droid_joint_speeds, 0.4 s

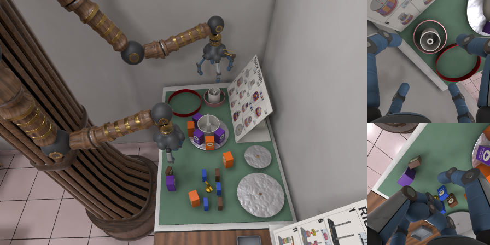R joints 20 -10 -32 111 -5 -101 12, 458 -118 217, 1 2 -100, 100 -2 1, 0, tips 0 20 148, 37 0 179, 0 -24 108, -38 0 179. L joints -3 23 23 78 -9 -99 78, 686 381 245, 0 0 -100, 13 -99 0, 136, tips 0 78 178, 78 0 179, 0 -78 179, -78 0 179. Torso joints 703. Base. Camera 602 -698 1195, -8 60 -79, 100 0 -9

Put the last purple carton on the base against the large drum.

[0.10, -0.18, 0.35, 0.23, -0.03, -0.05, -0.52, 1.00, 0.000, 0.000, 0.003, 0.000, 0.000, 0.000, 0.000, 0.000, 0.000, 0.000, 0.000, 0.000, 0.00, 0.00, 0.00, 0.00, 0.00, 0.00, 0.00, 0.30, 0.000, 0.000, 0.000, 0.000, 0.000, 0.000, 0.000, 0.000, 0.000, 0.000, 0.000, 0.000, 0.000, 0.000, 0.000, 0.000]
